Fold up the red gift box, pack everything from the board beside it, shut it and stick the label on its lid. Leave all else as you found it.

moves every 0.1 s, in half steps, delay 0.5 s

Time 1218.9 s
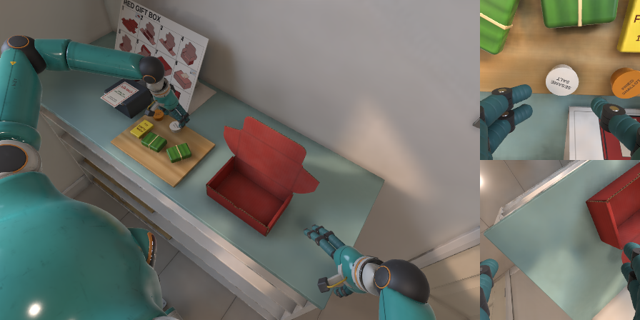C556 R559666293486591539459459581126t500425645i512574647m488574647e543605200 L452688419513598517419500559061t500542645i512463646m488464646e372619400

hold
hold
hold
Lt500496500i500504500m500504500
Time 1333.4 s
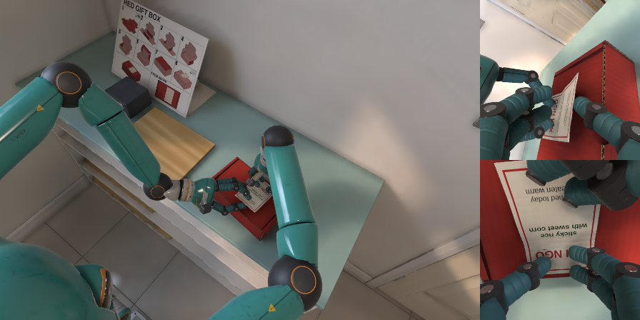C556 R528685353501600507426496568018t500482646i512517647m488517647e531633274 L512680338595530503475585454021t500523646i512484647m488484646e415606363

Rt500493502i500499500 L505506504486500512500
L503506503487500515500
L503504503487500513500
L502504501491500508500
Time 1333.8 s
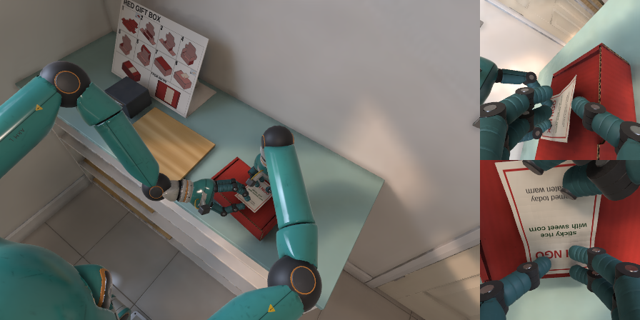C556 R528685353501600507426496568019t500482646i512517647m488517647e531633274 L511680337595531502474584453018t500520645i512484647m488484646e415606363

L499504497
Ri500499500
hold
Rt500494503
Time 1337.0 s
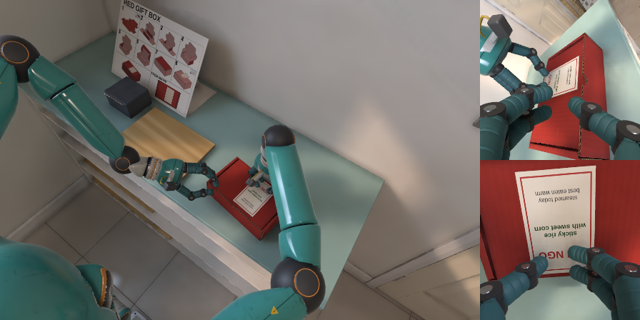C556 R528684352500600507426495568021t500479647i512516647m488517647e533632273 L489675344592538493464578448015t500517645i512484647m488484646e384601373

R500516500 L462492540513514485500
R500520500 L474500521
R500518500 L492500506503504497500
R500516500
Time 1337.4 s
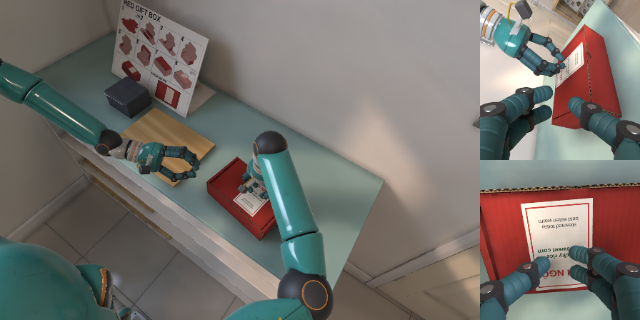C556 R523683346500600508426495568019t500481646i512517647m488517647e535633268 L474672357596525485471589465015t500517645i512484647m488484646e359613377

hold
hold
R499512502t500498502
R499500502
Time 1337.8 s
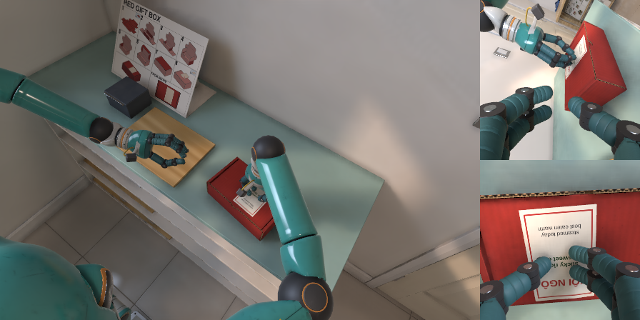C556 R522686345500600507426495568018t500482645i512517647m488517647e535634268 L466671365596518480477594474015t500517645i512484647m488484646e351614375

R498488499
R487476487t500498501
R475472475
R470486469t500501499
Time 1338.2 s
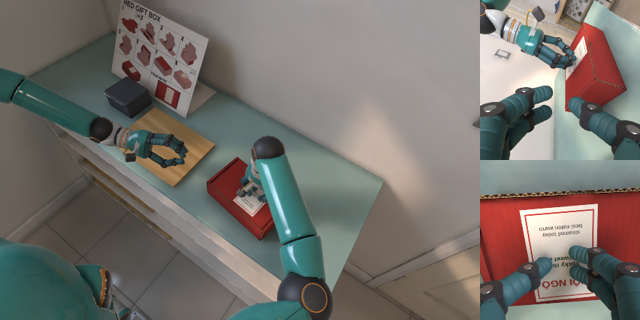C556 R522686345501600507427496568017t500483644i512517647m488517647e535634268 L466671365596518479477594475015t500517645i512484647m488484646e351614375

R474504470e511496478
R485520482
R496528494
R499530497
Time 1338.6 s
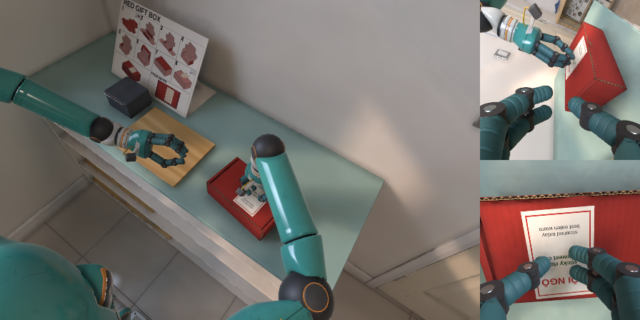C556 R521683344500600507426495568019t500481646i512517647m488517647e536633267 L466671366596518479477594475015t500517645i512484647m488484646e351614375

R501524498
R500514500
Rt500499501
Rt500498501
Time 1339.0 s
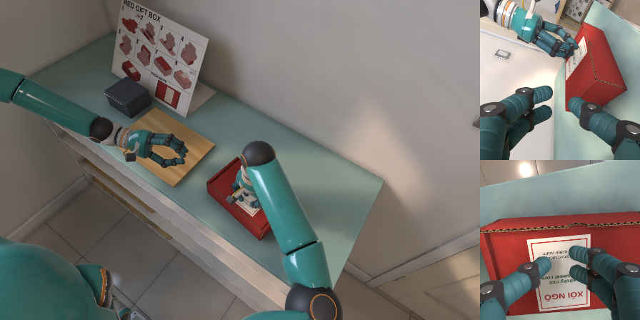C556 R516683339500600507427495568018t500482645i512517647m488517647e538633263 L466670365596518479477594475015t500517645i512484647m488484646e351614375

Rt500498502
hold
Rt500497502
hold
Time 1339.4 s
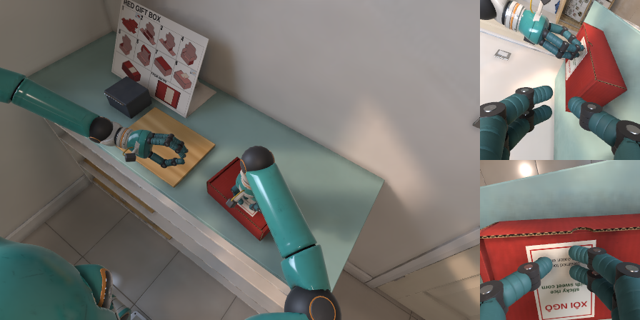C556 R516686338501600507427495568017t500483644i512517647m488517647e538634263 L466670365596518479477594475015t500517645i512484647m488484646e351614375

Rt500497502
R500514500
Rt500497502
Rt500496502 L499500502
hold
L500500500
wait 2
Rt500495502
R500508500
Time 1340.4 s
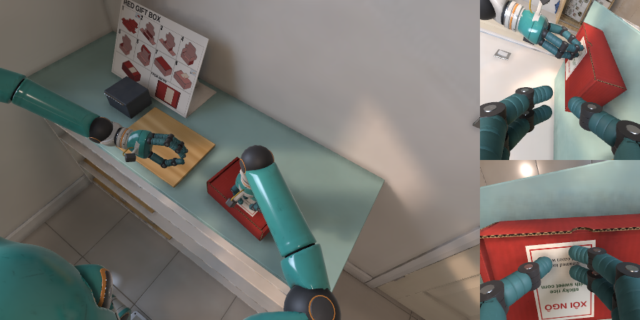C556 R516686338501600507426496568017t500483645i512517647m488517647e538634263 L466671365596518479477594475015t500517645i512484647m488484646e351614375

R500492500
R506470494t500495502
R516444484t500499501 L500498500
R531438464t500502499
R551448441t500503498
R562458426
R566460421
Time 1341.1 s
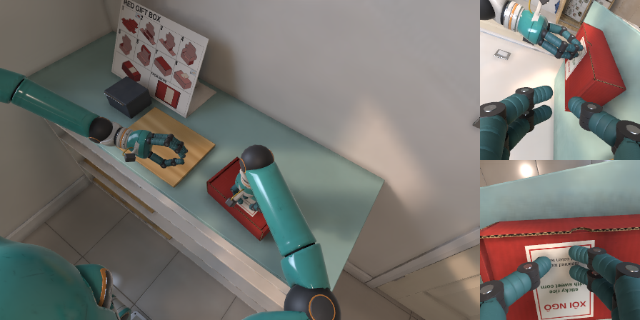C556 R516686338500600506426496568020t500480646i512517647m488517647e538634263 L466671365596518479477594475015t500517645i512484647m488484646e351614375

R568460419t500501500
R568460419e513468416
R552472437e507472435
R524486470
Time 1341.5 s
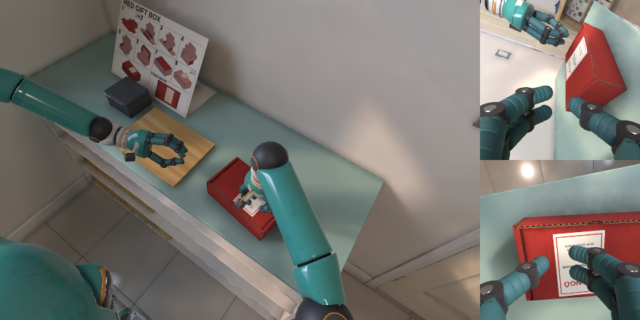C556 R523674331500600507426495568020t500480646i512517647m488517647e542628255 L466670365596518479477594475015t500517645i512484647m488484646e351614375

hold
hold
hold
hold
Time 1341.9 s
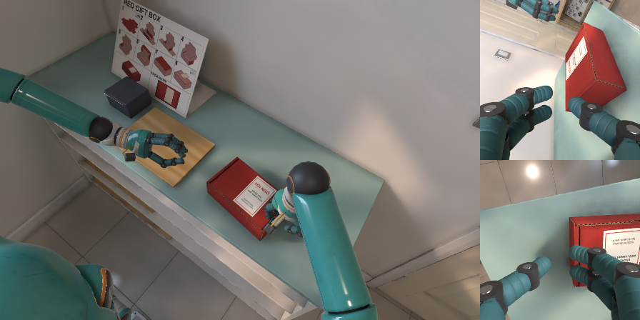C556 R537665313500600507426495568019t500482645i512517647m488517647e546623236 L466670365596518479477594475015t500517645i512484647m488484646e351614375

hold
hold
hold
hold
